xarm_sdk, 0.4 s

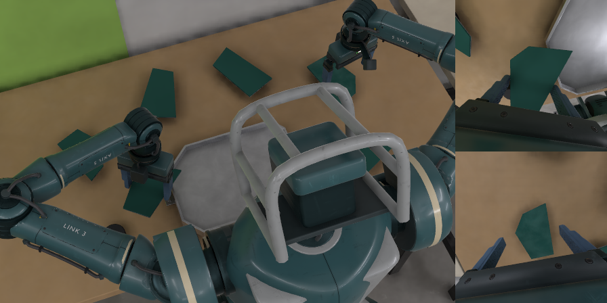R 491 -323 81, 0 0 -100, -22 98 0, 110. L 342 228 89, -13 12 -98, -61 -80 -1, 83. Base. Camera -300 235 1329, 47 -14 -87, -32 -95 -2
right.set_servo_cartesian([491.3, -322.6, 80.9, 179.8, -0.1, -167.5])
right.set_gripper_position(850)
left.set_servo_cartesian([341.7, 228.1, 88.5, -179.1, 10.2, -37.1])
left.set_gripper_position(644)
base.move(0.0, 0.0, 0.0)

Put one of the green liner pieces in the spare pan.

right.set_servo_cartesian([491.4, -322.9, 80.7, 179.8, -0.1, -167.5])
left.set_servo_cartesian([367.2, 97.7, 91.1, -179.4, 5.8, -64.7])
left.set_gripper_position(607)
base.move(-0.1, 0.0, 0.0)
